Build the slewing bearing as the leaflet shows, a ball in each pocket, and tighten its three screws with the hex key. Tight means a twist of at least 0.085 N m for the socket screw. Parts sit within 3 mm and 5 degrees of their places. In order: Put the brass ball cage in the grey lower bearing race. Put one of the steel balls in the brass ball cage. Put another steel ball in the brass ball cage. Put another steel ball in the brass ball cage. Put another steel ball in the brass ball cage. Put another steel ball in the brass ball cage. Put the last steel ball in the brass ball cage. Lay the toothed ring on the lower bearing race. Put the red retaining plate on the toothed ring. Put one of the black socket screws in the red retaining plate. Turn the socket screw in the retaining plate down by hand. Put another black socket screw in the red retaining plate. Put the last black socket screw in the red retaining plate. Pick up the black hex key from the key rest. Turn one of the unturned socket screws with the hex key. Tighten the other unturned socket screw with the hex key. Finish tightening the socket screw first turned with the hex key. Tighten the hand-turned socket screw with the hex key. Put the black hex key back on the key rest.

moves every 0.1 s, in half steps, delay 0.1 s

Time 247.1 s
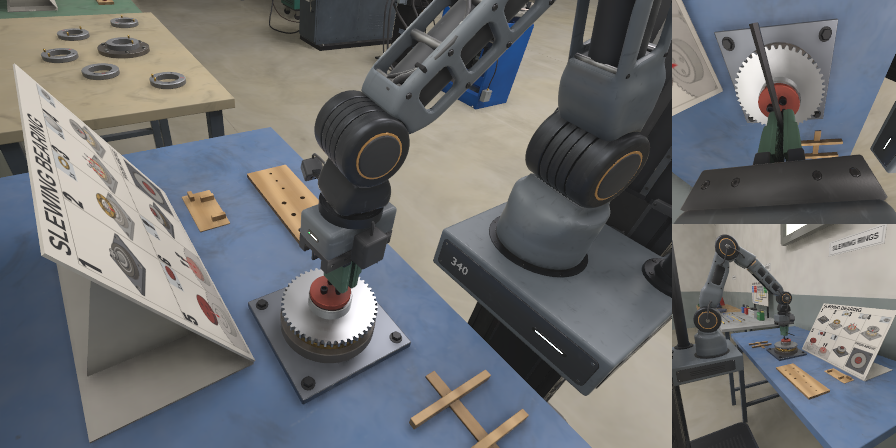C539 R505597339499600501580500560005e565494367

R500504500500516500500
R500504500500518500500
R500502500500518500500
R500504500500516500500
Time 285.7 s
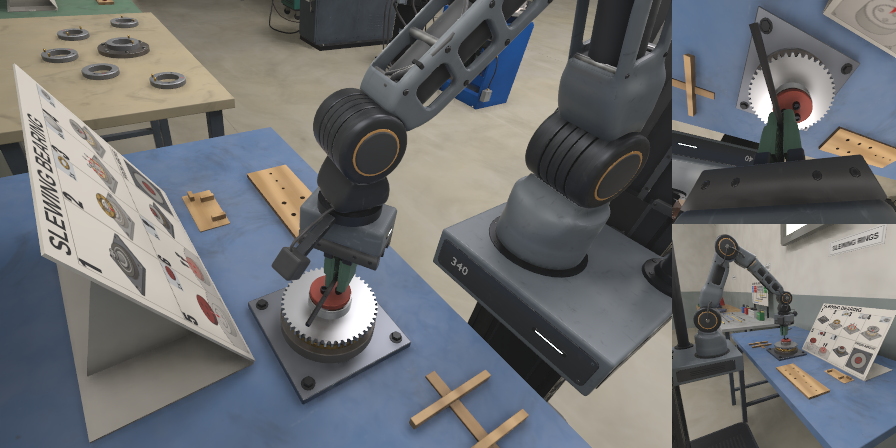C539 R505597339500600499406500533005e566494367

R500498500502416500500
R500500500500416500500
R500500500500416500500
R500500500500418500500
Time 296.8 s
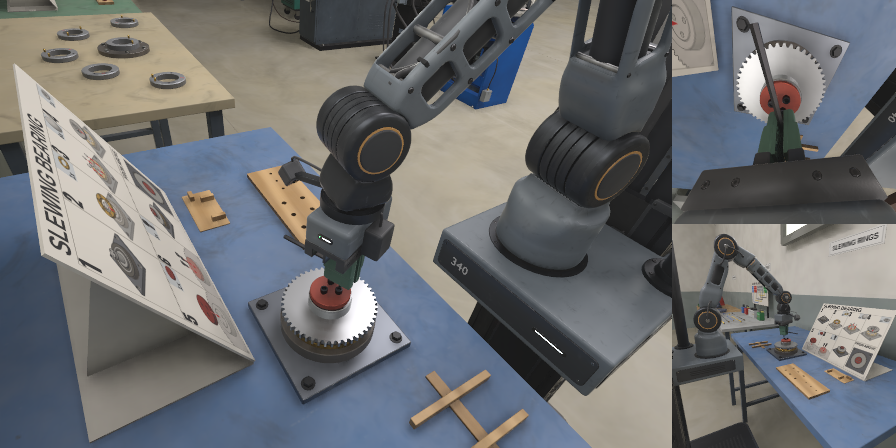C539 R506596340499600500553500585005e566493368

R500500500500460500500
R500500500500460500500
R500498500500460500500
R500498500500460500500
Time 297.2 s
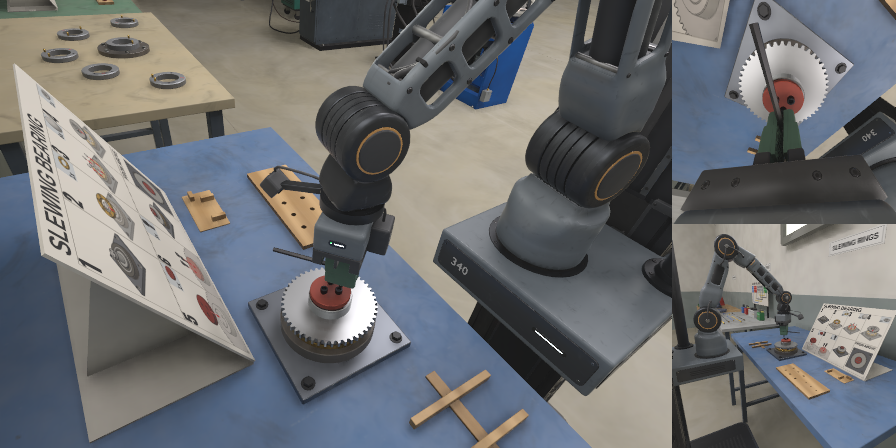C539 R506596339500600500525500597005e566494367

R500500500500460500500
R500500500500460500500
R500500500500460500500
R500500500500460500500
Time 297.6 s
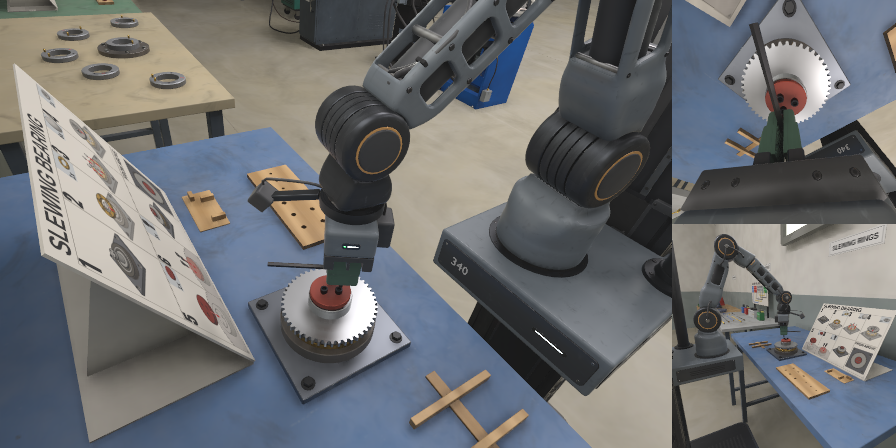C539 R506596339500600500496500600005e566494368

R500500500500460500500
R500500500500460500500
R500498502500460500500
R500498502500460500500
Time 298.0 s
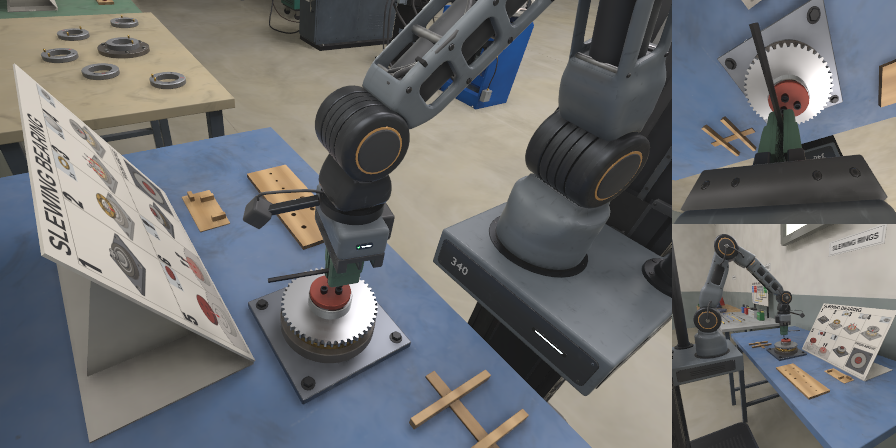C539 R506596339500600500467500594005e566493368

R500500500500460500500
R500500500500460500500
R500500500500460500500
R500500500500460500500
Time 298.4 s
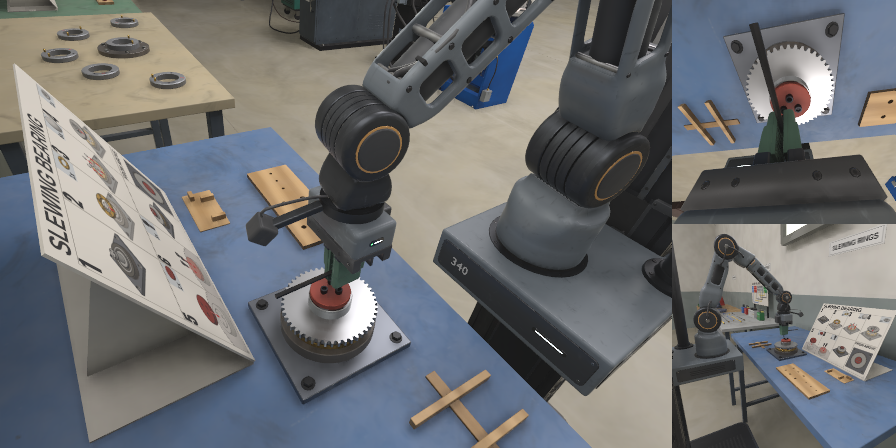C539 R506596339500600500441500581005e566493368

R498500500500462500500
R498500500500460500500
R498500500500460500500
R500500498500460500500
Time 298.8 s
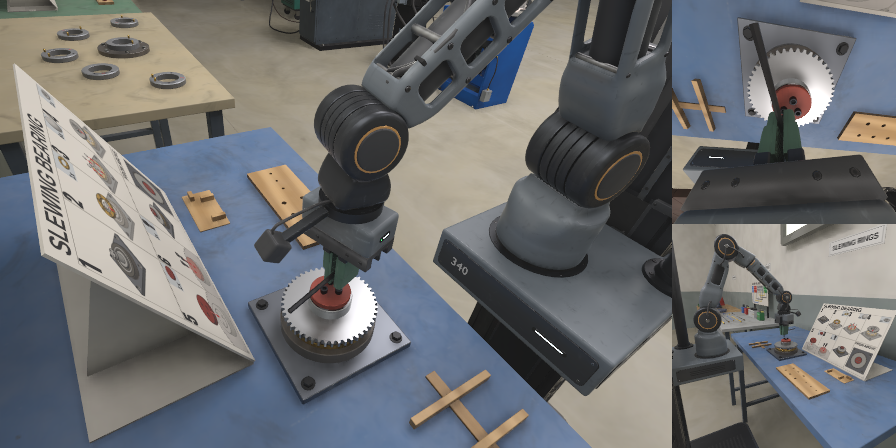C539 R506596339500600500420500560005e566494368

R500500498500460500500
R500500500500460500500
R500500500500460500500
R502500500500460500500
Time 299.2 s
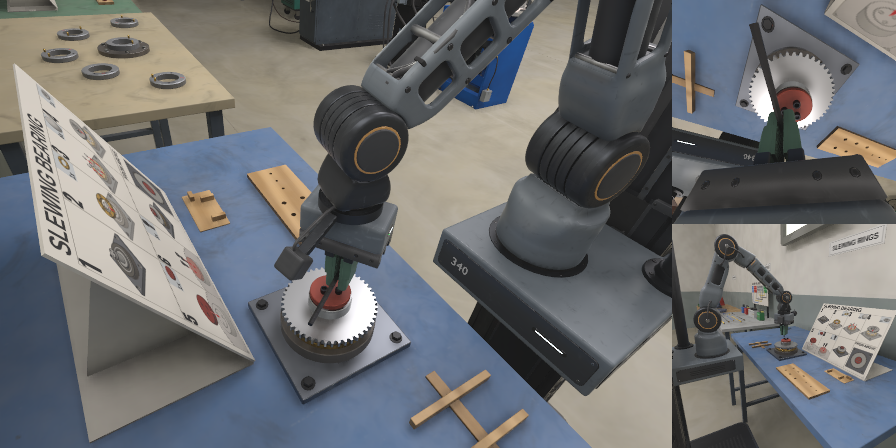C539 R506596339500600500406500535005e566494367

R502500500500460500500
R500500500500460500500
R500500500500460500500
R500500500500460500500
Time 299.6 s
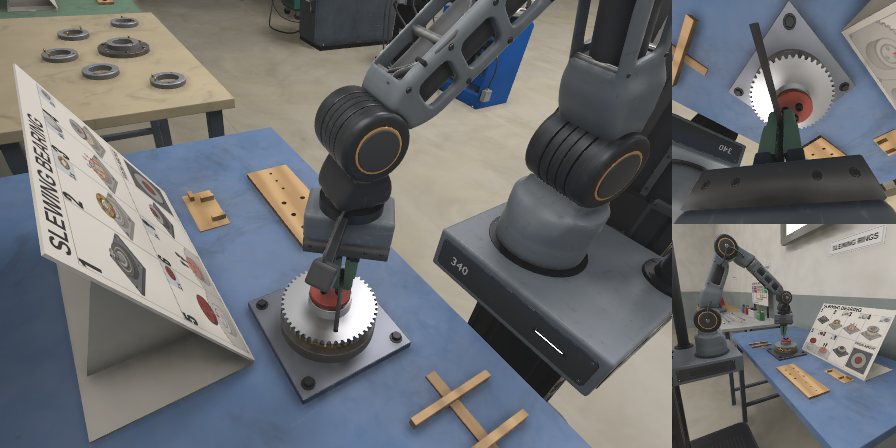C539 R506596339500600500400500506005e566494367

R500500500500460500500
R498500500500460500500
R498500500500460500500
R500500500500460500500
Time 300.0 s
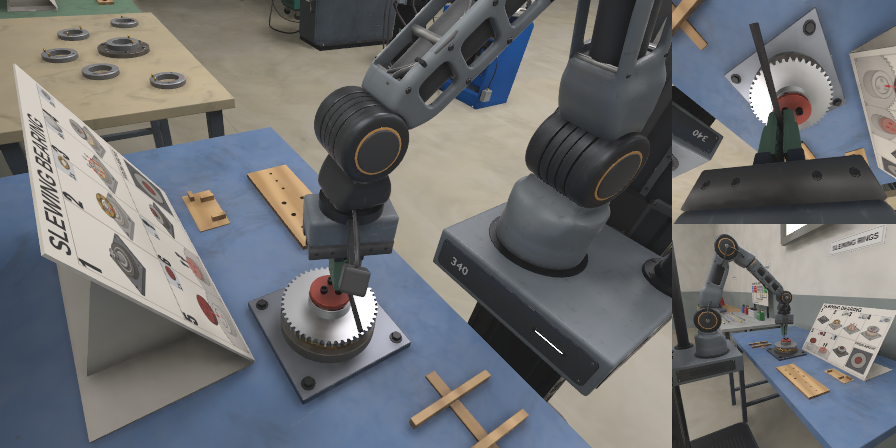C539 R506596339500600500403500476005e566494367

R500500502500460500500
R500500502500460500500
R500500500500460500500
R500500500500460500500
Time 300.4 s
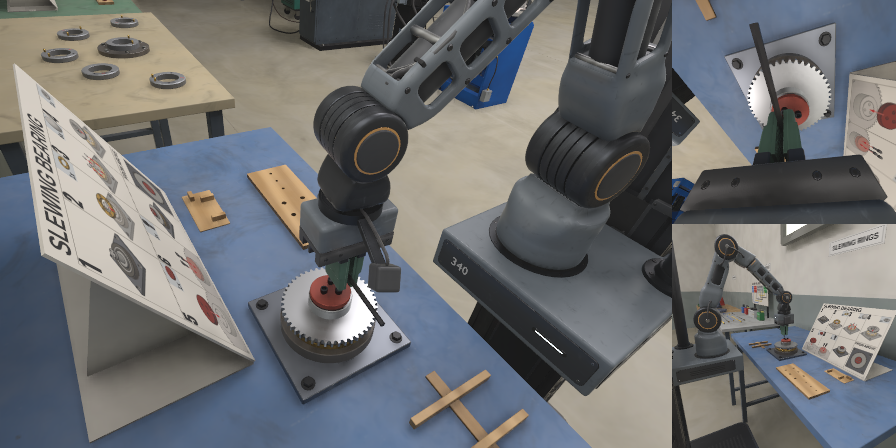C539 R506596339500600500414500449005e566494367

R500500500500462500500
R498500500500478500500
R500500500500492500500
hold
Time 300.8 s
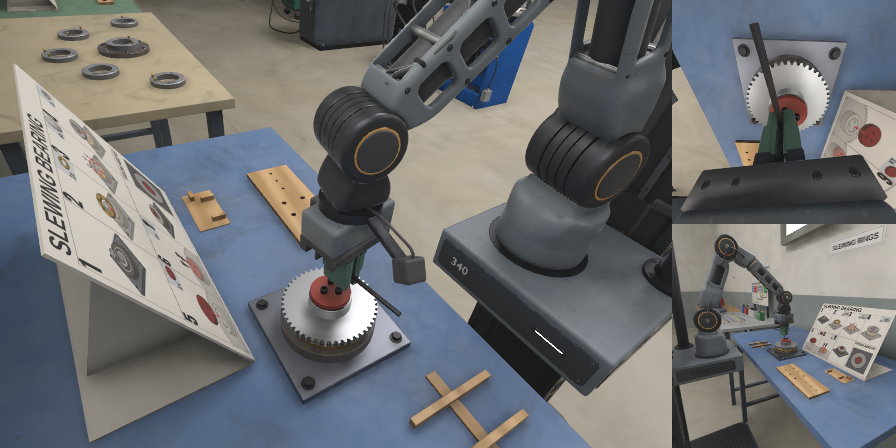C539 R506596339500600500429500430005e566494367

hold
R498498500500484500500
R498498500500468500500
R500500500500466500500
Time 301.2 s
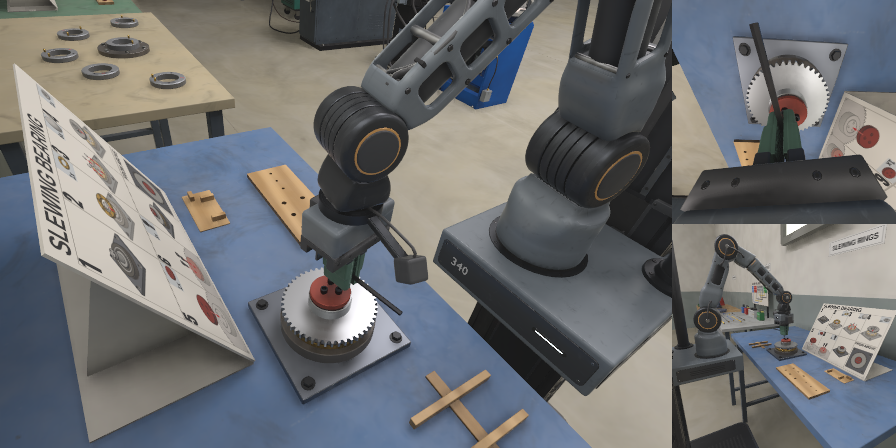C539 R506596339500600500432500426005e566494367

R500502500500472500500
R500500500500478500500
R500500500500482500500
R500500500500488500500
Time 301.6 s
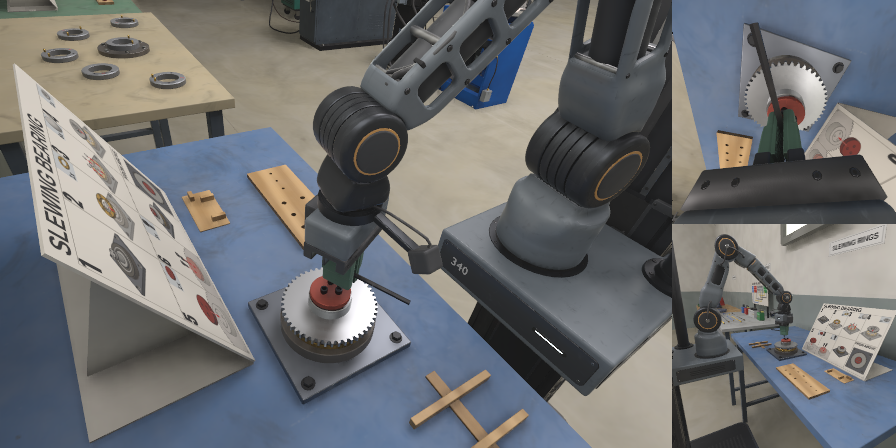C539 R505596339500600501450500414005e566494367

R500500500500494500500
R500500500500496500500
hold
hold
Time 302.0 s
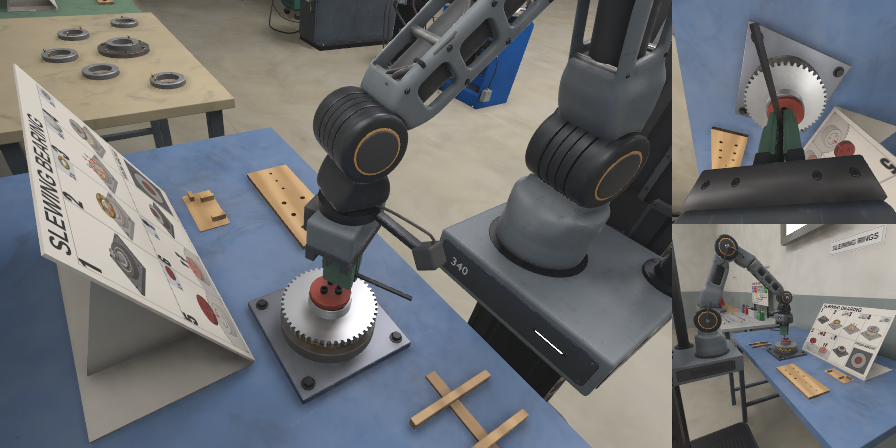C539 R506596339500600501455500411005e566494367

hold
R498500502
R498502502
R500502500
R500504500
